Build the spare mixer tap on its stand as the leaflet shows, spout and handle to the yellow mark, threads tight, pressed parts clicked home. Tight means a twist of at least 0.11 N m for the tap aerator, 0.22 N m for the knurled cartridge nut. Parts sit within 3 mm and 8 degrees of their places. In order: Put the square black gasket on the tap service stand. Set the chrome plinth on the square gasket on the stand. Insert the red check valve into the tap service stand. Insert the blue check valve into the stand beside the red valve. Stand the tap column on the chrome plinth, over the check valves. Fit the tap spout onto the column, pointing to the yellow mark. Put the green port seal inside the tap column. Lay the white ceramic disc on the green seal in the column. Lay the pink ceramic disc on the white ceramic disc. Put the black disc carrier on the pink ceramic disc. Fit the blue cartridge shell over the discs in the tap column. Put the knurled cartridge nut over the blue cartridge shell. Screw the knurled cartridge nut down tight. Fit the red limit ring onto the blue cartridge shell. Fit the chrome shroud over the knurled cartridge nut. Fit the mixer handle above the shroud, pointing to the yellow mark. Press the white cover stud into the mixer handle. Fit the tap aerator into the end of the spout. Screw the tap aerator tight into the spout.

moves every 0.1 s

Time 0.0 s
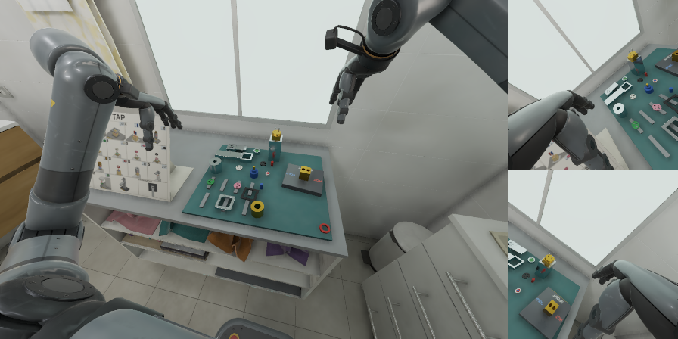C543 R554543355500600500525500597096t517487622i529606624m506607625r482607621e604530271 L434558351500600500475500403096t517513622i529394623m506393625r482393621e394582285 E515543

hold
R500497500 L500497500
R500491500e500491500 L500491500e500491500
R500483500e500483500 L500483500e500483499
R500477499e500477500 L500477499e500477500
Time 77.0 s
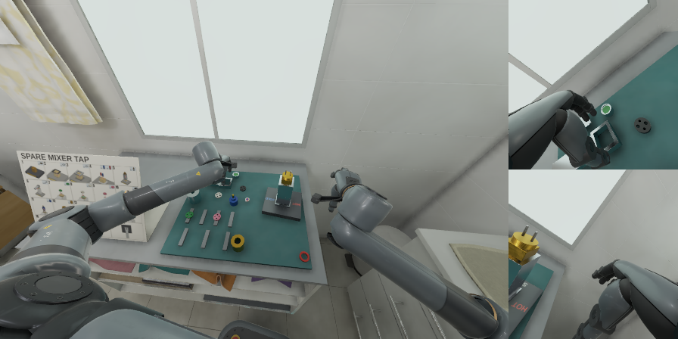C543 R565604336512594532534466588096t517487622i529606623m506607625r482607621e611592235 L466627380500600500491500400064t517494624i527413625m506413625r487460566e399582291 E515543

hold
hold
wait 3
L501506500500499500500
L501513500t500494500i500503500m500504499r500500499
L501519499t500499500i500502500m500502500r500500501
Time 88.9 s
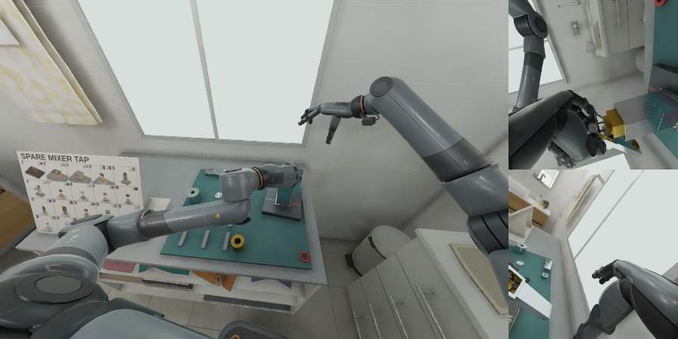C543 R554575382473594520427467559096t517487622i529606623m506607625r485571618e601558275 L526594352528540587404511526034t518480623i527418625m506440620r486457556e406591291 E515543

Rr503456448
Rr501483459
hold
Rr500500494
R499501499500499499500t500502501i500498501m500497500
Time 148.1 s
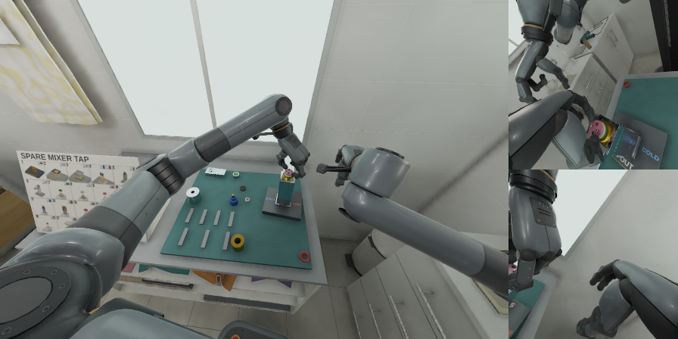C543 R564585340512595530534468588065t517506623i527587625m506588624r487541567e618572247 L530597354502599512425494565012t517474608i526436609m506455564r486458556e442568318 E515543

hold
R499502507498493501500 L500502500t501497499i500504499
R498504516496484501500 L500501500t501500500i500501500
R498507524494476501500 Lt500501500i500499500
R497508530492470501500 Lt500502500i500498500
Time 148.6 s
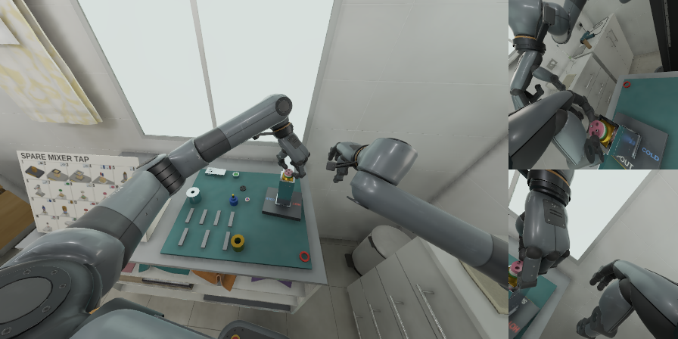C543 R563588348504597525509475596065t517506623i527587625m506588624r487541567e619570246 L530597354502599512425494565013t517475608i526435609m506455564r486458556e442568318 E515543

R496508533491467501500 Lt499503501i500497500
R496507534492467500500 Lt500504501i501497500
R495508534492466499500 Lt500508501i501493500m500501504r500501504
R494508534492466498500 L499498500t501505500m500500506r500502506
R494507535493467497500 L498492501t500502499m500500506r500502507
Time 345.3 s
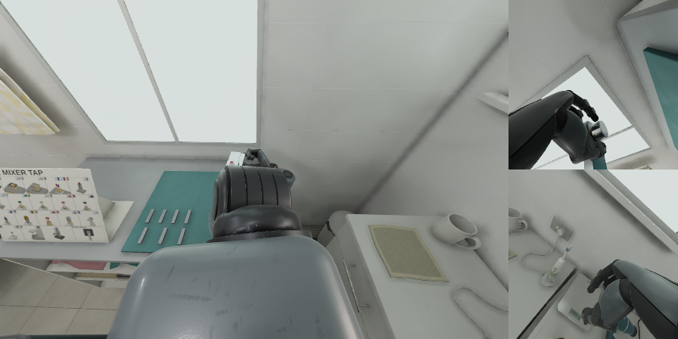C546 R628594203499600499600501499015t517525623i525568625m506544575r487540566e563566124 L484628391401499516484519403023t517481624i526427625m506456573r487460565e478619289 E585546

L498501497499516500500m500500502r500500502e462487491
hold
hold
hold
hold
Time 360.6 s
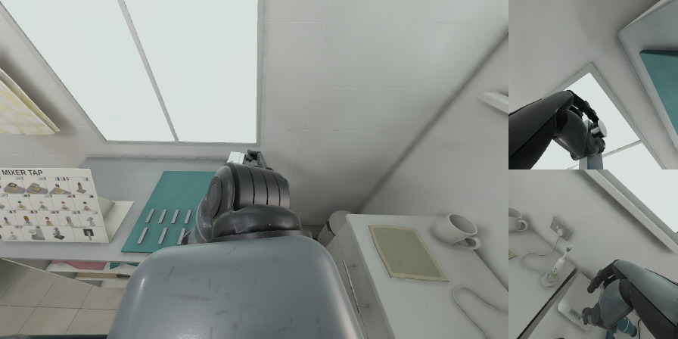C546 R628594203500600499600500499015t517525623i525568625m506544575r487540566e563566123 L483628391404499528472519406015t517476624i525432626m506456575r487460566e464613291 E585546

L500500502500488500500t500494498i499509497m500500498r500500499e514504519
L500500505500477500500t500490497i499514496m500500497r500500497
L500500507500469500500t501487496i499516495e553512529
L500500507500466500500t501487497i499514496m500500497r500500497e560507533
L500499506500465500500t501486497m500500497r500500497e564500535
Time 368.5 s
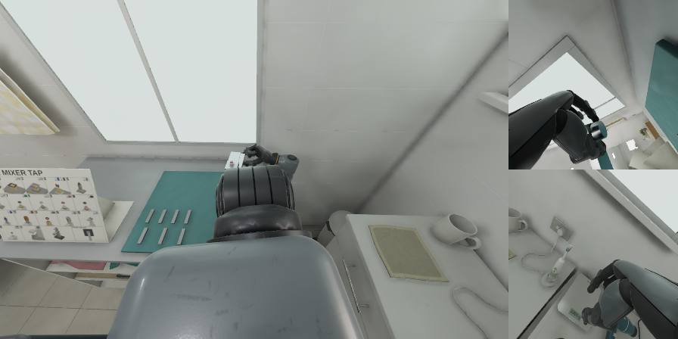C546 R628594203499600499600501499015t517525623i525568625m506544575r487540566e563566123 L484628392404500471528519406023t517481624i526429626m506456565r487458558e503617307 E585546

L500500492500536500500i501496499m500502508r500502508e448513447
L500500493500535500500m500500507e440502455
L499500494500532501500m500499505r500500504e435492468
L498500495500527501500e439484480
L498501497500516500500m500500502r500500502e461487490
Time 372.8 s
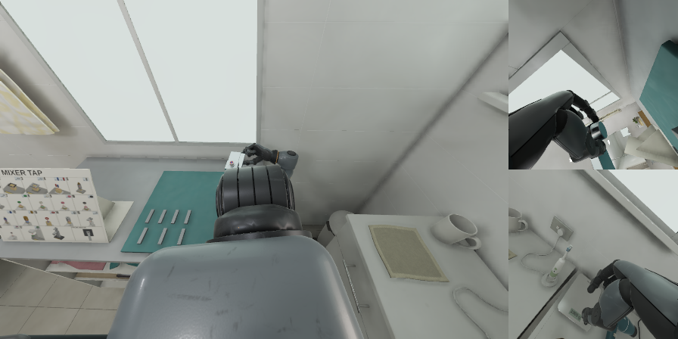C547 R628594203499600499600501499015t517525623i525568625m506544575r487540566e563566123 L484628392409500459540518410020t517480624i526430625m506456565r487460559e504614313 E585546

L501500493500534501500t500503499m500500506r500500505
L500500493500535501500t500500499i500498500m500500506r500500506
L500500493500535500500t500499500m500500506e440501457
L499500494500532500500r500500503e433489471
L498500494500528500500m500500503e437482483
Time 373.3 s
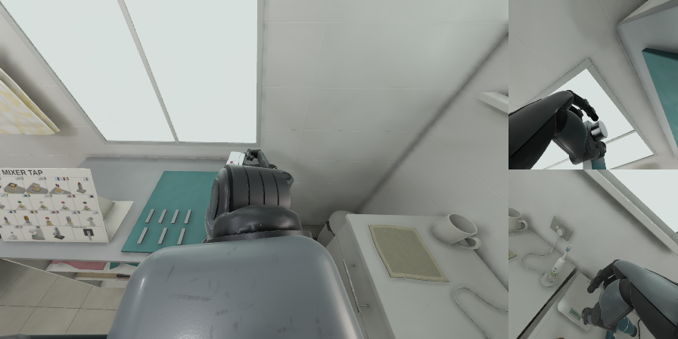C546 R628594203499600499600501499015t517525623i525568625m506544575r487540566e563566124 L484628391402499520480519404022t517481623i526427625m506456574r487460566e476618290 E585546

L498501497500516500500e461486492
hold
L500500501
L500500501500500501500
L500500500
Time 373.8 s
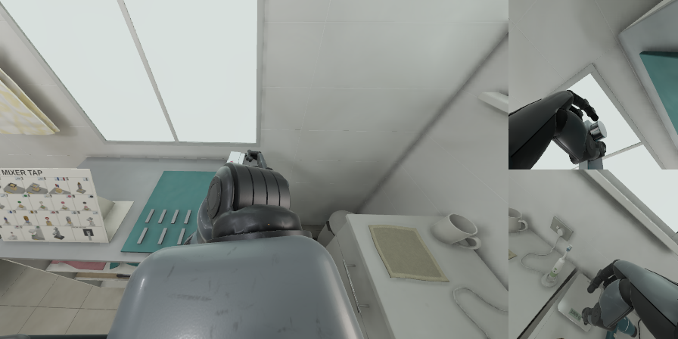C546 R628594203499600499600501499015t517525623i525568625m506544575r487540566e563566123 L484628391405499530470518406022t517481623i526427625m506456575r487460566e465614288 E585546

Lt500498500i500502500
Lt500496500i500504500
L500500500500499500500t500496500e497498506
Lt500496500i500504500e496497508
L500500501500499500500t500496500i500504500e496497508
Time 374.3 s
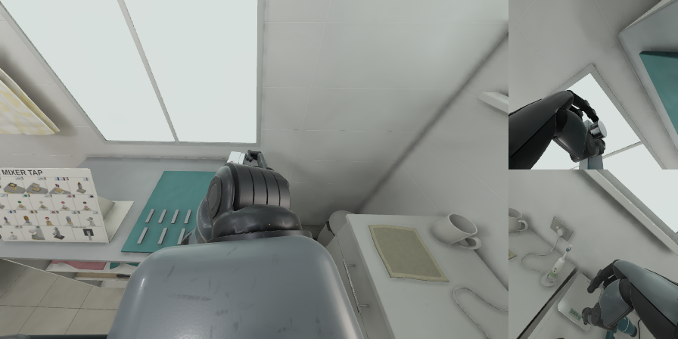C546 R628594203500600499600500499015t517525623i525568625m506544575r487540566e563566123 L484628391404499529471518406016t517477623i525431625m506456575r487460566e465613290 E585546

Li500504500e497497507
L499500501500497500500t499500500i500501500e499498509
L500499503500487500500t500495499i500504499m500500499e514503519
L500499505500477500500t500490498i499509498m500500497r500500497
L500500507500470500500t501487497i499512496e552512528
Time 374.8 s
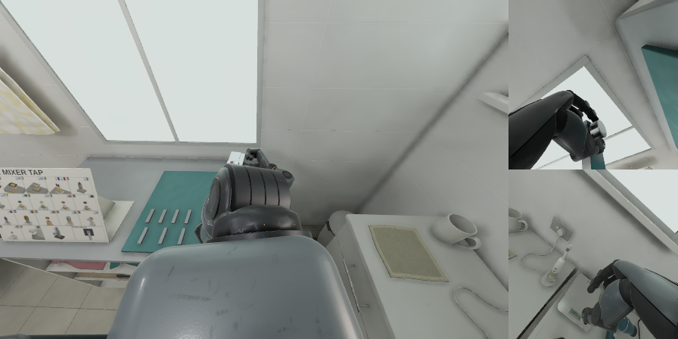C546 R628594203500600499600500499015t517525623i525568625m506544575r487540566e564566123 L483628391400499505495519402014t517476624i525434625m506456573r487460565e471615298 E585546

L500500507500466500500i499511497m500500497r500500497e560508532
L499499506500465499500t501485497i499511497m500500497r500500497e565500535
L498498506500465499500t501486497m500500497r500500497e566491536
L498499506500467500500m500500497e559483539
L498500505500472500500m500500497r500500497e546477538
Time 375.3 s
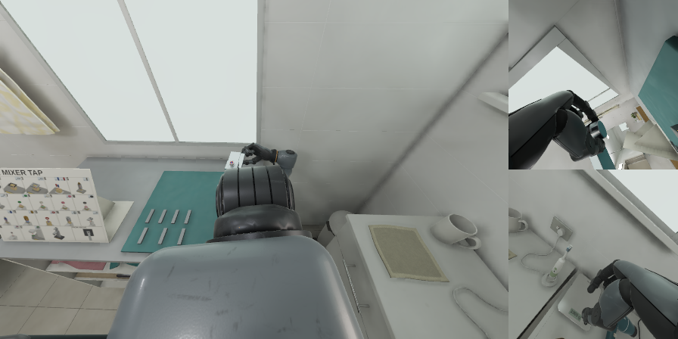C546 R628594203500600499600500499015t517525623i525568625m506544575r487540566e563566123 L483628392416499445554519418014t517476624i525435624m506456568r487460561e503613317 E585546

L499500503500484499500e526482524
L500499501m500500497r500499497
hold
hold
L500500500500500500500m500499498r500499499
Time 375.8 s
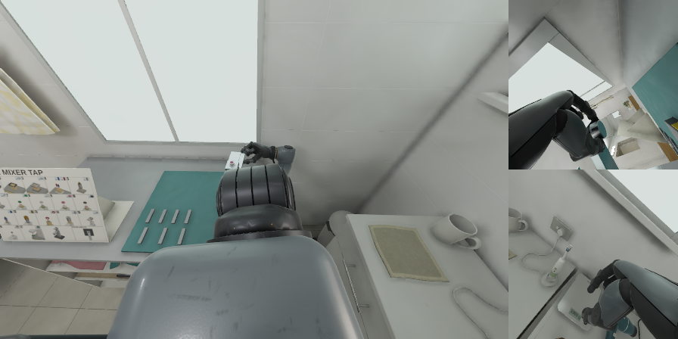C546 R628594203500600499600500499015t517525623i525568625m506544575r487540566e563566123 L483628392421499438561519423014t517476624i525435624m506456565r487459557e510608323 E585546

hold
L500499500t501489498i499508498
Lt501497499i500503499m500501501
L501500500500501500500t500501500i500499500r500501501
Lt500502500i500499500
L501500499500503500500t500502500i500498500
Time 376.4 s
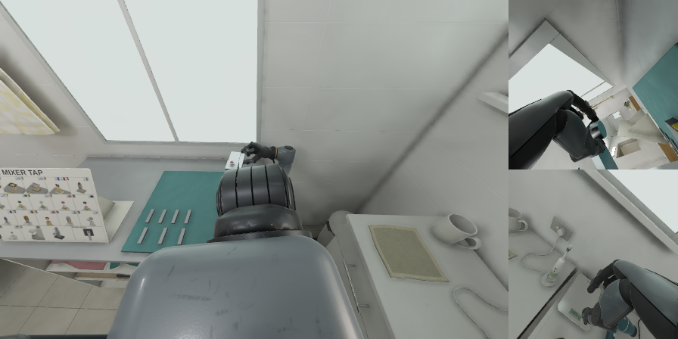C546 R628594203500600499600500499015t517525623i525568625m506544575r487540566e564566123 L483628392421499439560519422016t517477624i525433625m506456565r487459557e510609322 E585546

L502500498500513500500t500502500i500498500e494516474
L502500496500523500500t500504500i501495500m500500502r500500501
L501499493500530500500m500500506r500501505
L501499492500534501500t500502500m500500506r500501506
L501500493499536501500m500500506r500501506e449512448
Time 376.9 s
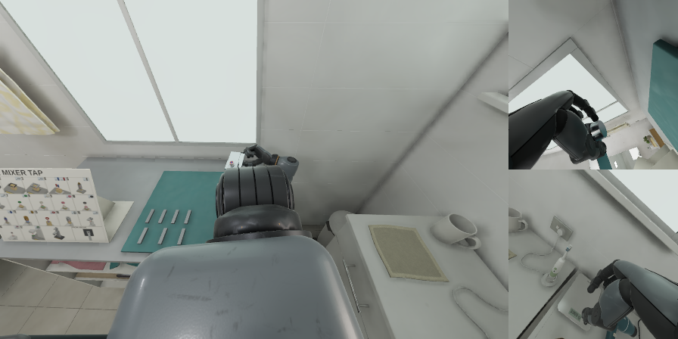C546 R628594203499600499600501499015t517525623i525568625m506544575r487540566e563566124 L483628392403500477522519404022t517481624i526428625m506457569r487460562e497619301 E585546

L500500494499535501500t500499500i500499500m500500505r500500504e440502456
L499500494500532500500r500499503e436491468
L498501494500527500500t499499500e439484480
L498501496500516500500r500500501e461487491
hold
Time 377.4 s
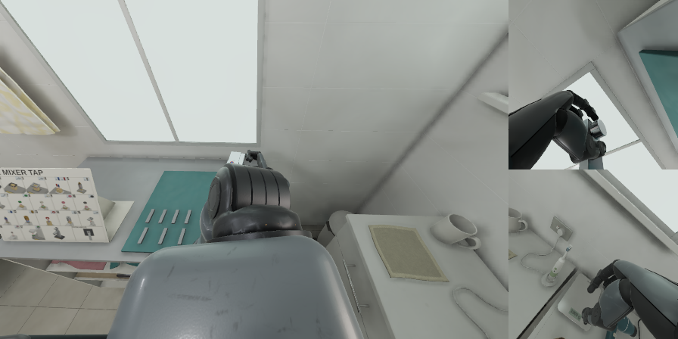C546 R628594203500600499600500499015t517525623i525568625m506544575r487540566e564566124 L484628390404500529471518406022t517480624i526427625m506457574r487460566e469616286 E585546

hold
hold
hold
hold
Lt500497500i500502500
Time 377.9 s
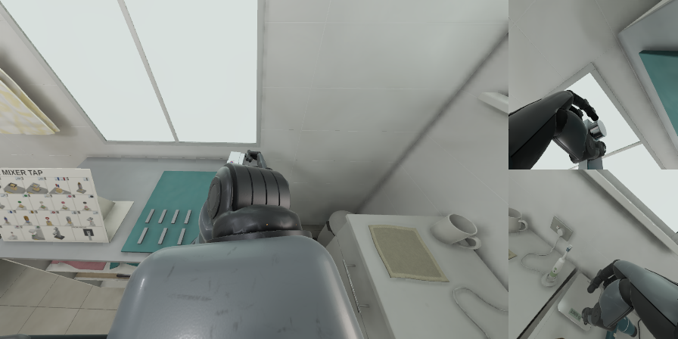C546 R628594203500600499600500499015t517525623i525568625m506544575r487540566e563566123 L483628391404499529471519406022t517480624i526427625m506457574r487460566e468616286 E585546

Lt500495500i499504500e496498505
Lt500495500
L500499501500499500500t500495500i500504500e495497508
Lt500495500i500504500e495497509
L500500501500497501500t500500499i500504500
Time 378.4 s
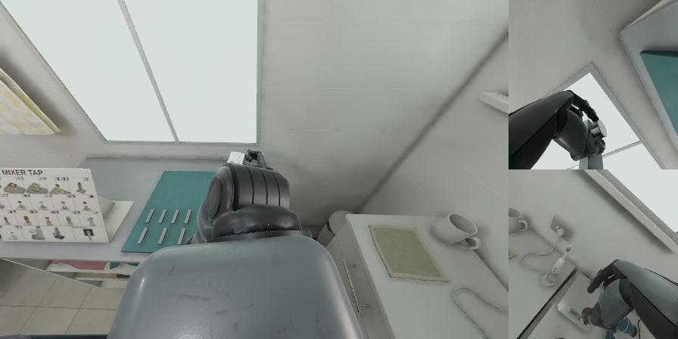C546 R628594203500600499600500499015t517525623i525568625m506544575r487540566e563566123 L484628391404500529472519406015t517476624i525431625m506457574r487460566e466614289 E585546

L500500502500487501500t500498499i500501500
L500500505500477500500t500494498i500505498m500500499r500500499
L501500506500470500500t500488498i499510497m500500497r500500497
L501500507500466500500t500486497i499512496
L500499507500464500500i499511497m500500497r500500497
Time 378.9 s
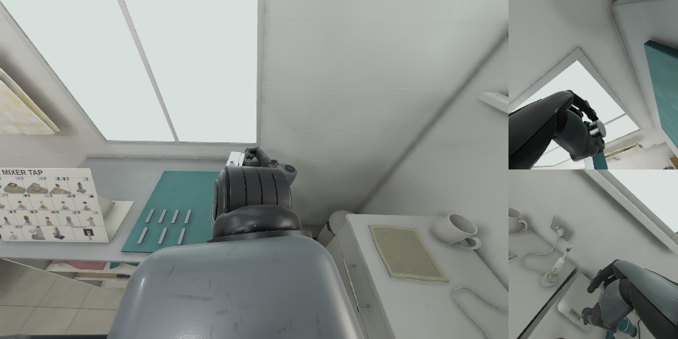C546 R628594203500600499600500499015t517525623i525568625m506544575r487540566e563566123 L483628391401499486513519403013t517475623i525434624m506457571r487460564e486618302 E585546

L498498507500464499500t501486497m500500497r500500497e559488544
L497499506500467499500m500500497r500500497e557481541
L499500505500473499500m500500497r500500497e544475540
L500499503500484499500
Lm500500497r500499497
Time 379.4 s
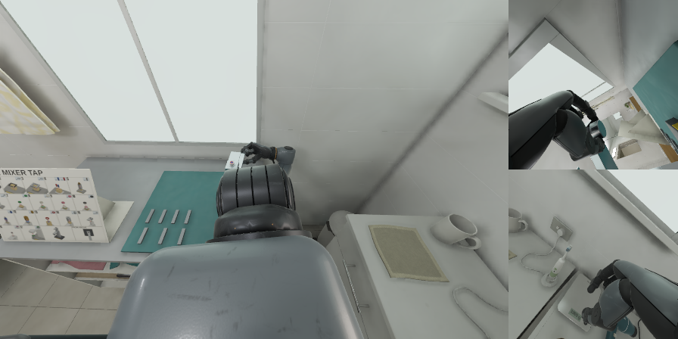C546 R628594203500600499600500499015t517525623i525568625m506544575r487540566e563566123 L483628392421499438560519423013t517475624i525434624m506457567r487460560e509609322 E585546

L500499501
hold
Lm500499499r500499499
hold
Lt501490498i500507498r500499499
L501499501500501500500t500496499i500502499r500501500
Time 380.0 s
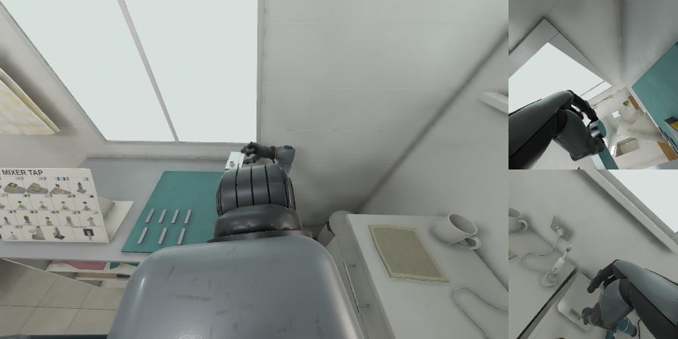C546 R628594203500600499600500499015t517525623i525568625m506544575r487540566e563566123 L483628392422500438561519423014t517475624i525434624m506456564r487458557e510608323 E585546

Lt500501500i500499500m500501501
L501500500500501500500t500501500i500499500e504502496
L501500500500503500500t500502500i500498500e504505492
L502500498500513500500t500502500i500498500e492516476
L502500496500523501500t500504500i501496500
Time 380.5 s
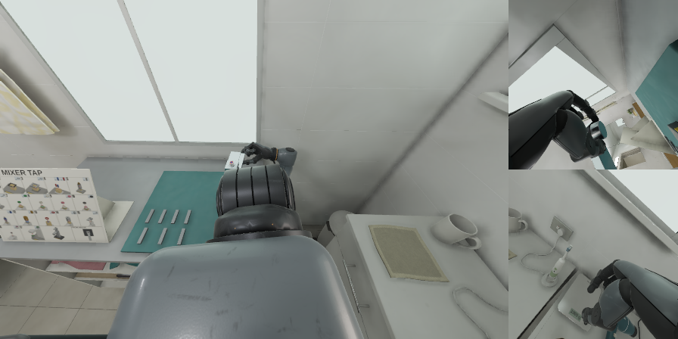C547 R628594203499600499600501499015t517525623i525568625m506544575r487540566e563566123 L483628392414500450549519415018t517479624i526431624m506457565r487459557e509612317 E585546

L502500494500530501500
L501499493500534500500m500500502r500500503
L500500492500536500500m500500504r500500504e449512447
L500500493500535501500e440501456
L499500494500532501500e436491469
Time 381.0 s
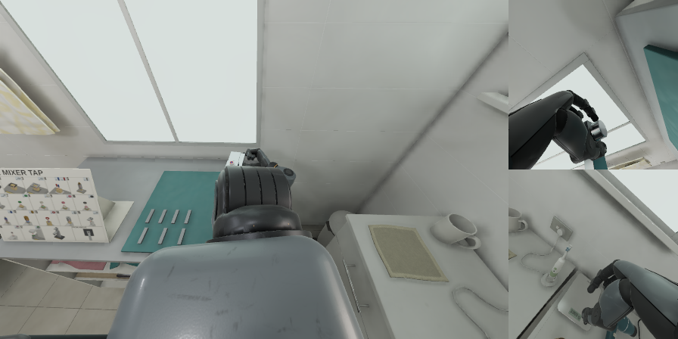C546 R628594203499600499600501499015t517525623i525568625m506544575r487540566e563566124 L484628391401499510490519402022t517481624i526428624m506457568r487459561e485620291 E585546

L498500495500527501500e439484480
L498501497500516500500e461488491
hold
Lm500500501
Lt499500500m500500503r500501503
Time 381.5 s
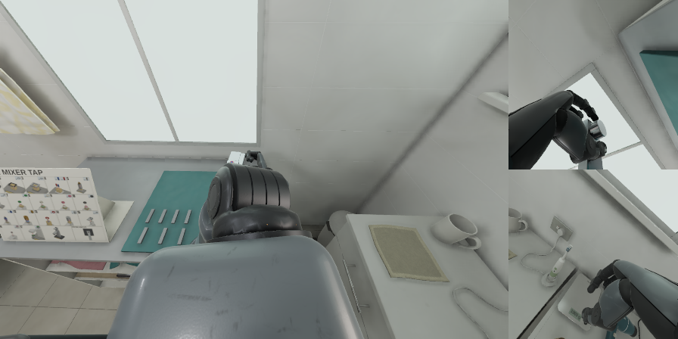C546 R628594203500600499600500499015t517525623i525568625m506544575r487540566e563566123 L483628391405499530471519406022t517481624i526428624m506457569r487459561e468615285 E585546

Lt499499500i500499501m500500504r500501504
L499499500500500500500m500499504r500500504
Lt500494500i500503501m500499504r500500503
Lt500494500i499505500e497498504
L500500500500499500500t500494500i499506500r500500501e495497507
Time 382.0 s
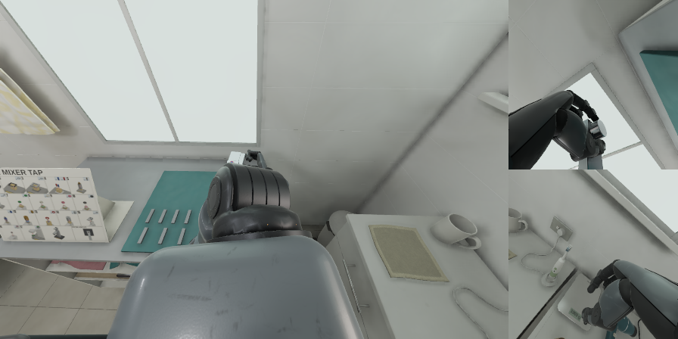C546 R628594203500600499600500499015t517525623i525568625m506544575r487540566e563566123 L483628391404499530471519406017t517477624i526431625m506456575r487460567e468615286 E585546

Lt500494500i500507500e496497507
L500500500500499500500t500494500i500501500e496498507
Lt500496499i500504499m500500499e497498507
L500500502500493500500t500492497i499509497m500500497r500500498
L500500504500482500500t500491497i499511497r500500497
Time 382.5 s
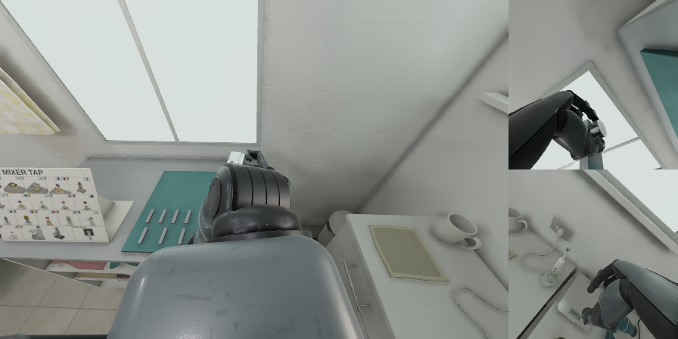C546 R628594203500600499600500499015t517525623i525568625m506544575r487540566e564566124 L484628391402499521479519404014t517475624i525433625m506456573r487460566e468615291 E585546

L500500506499473500500t500492498i499509498m500500497
L501500507499467500500t500491498i499509497m500500497r500500497
L500499507500465500500t501489498i499510497m500500497r500500497
L498499507500464500500t501487497i499511497m500500497e558492543
L497499506500466500500t501485497i499511497m500500497r500500497e559485541
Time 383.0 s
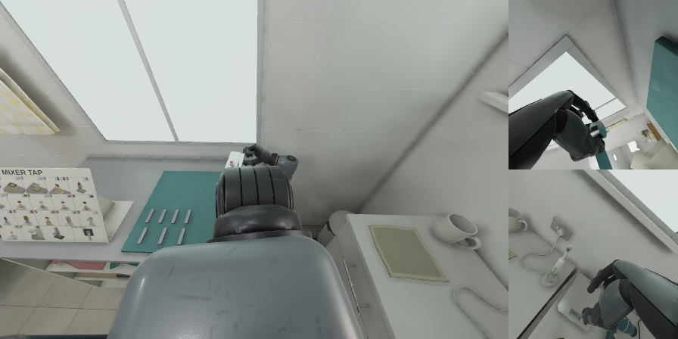C546 R628594203500600499600500499015t517525623i525568625m506544575r487540566e563566123 L483628392408499460539519410014t517476624i525435624m506456569r487460561e495616310 E585546

L498499505500469500500t501486497m500500497e550476541
L499499503500478499500m500500497r500500497e531477534
L500499501500491499500i499511497m500500497
L499499500
L500499500500500500500m500499498r500499499
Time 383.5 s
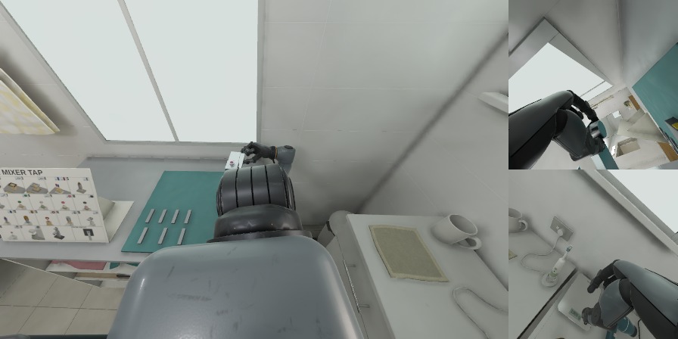C546 R628594203500600499600500499015t517525623i525568625m506544575r487540566e564566123 L483628392421499438561519423014t517476624i525435625m506456565r487460558e509609323 E585546

hold
hold
Lr500499499
hold
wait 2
L501499500
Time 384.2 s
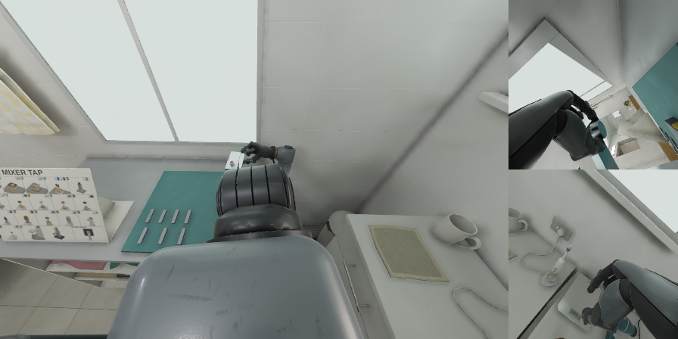C546 R628594203500600499600500499015t517525623i525568625m506544575r487540566e563566123 L483628392422499438561519423014t517476624i525434625m506455564r487458557e509608323 E585546

hold
hold
Lt501489498i499509498r500499500
L501499500500501500500t500496499i500503499e503502496
L501499499500502500500t500501500i500499500r500501500e504503495
L501499499500503500500t500501500r500501500e502504492
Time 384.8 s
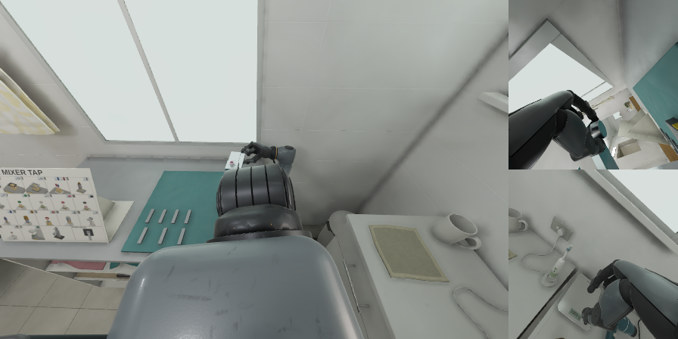C546 R628594203500600499600500499015t517525623i525568625m506544575r487540566e564566123 L484628392421499439560519422016t517476624i525433625m506455564r486458557e510609322 E585546

L502500498500512500500t500502500i500498500
L503500496500523500500t499502500i500498500
L502500493500531500500t500505500i501495500m500500502r500500502
L501499492499534500500t499504500m500501505r500501505e454520447
L500500492499535501500m500502507r500501505
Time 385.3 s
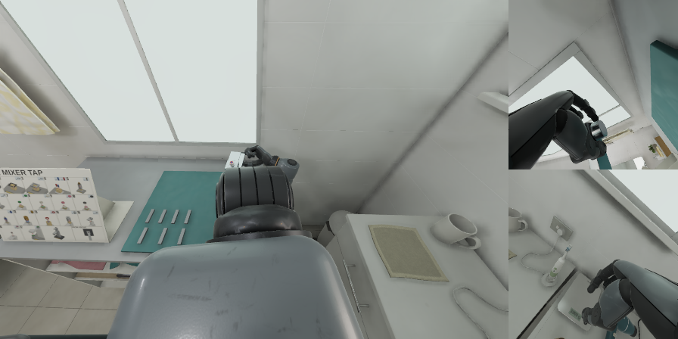C546 R628594203499600499600501499015t517525623i525568625m506544575r487540566e563566124 L484628391401500485515518403023t517481624i526428625m506456567r487459560e497619301 E585546

L500500493500535501500m500501508r500501506e442501456
L499500494501532500500i500499500r500500505e437491468
L498500495500527500500t499500499m500500504r500500504e439484480
L498500497500516500500m500500502e461488491
Lt499499499r500500501
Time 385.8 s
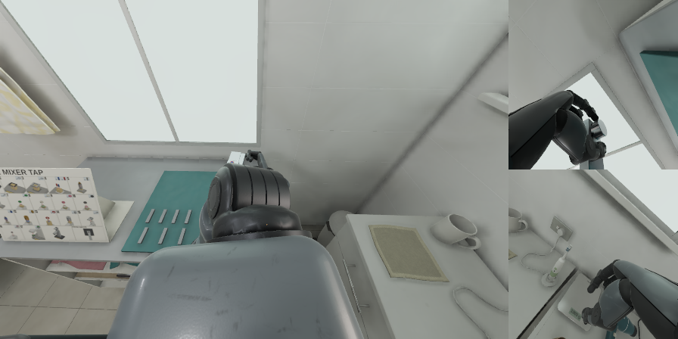C546 R628594203500600499600500499015t517525623i525568625m506544575r487540566e564566124 L484628390405500530471519406023t517482623i526427625m506457575r487460566e469616286 E585546

Lr500500501
L500500501500500501500t499499500
hold
hold
Lt500496500i500505500
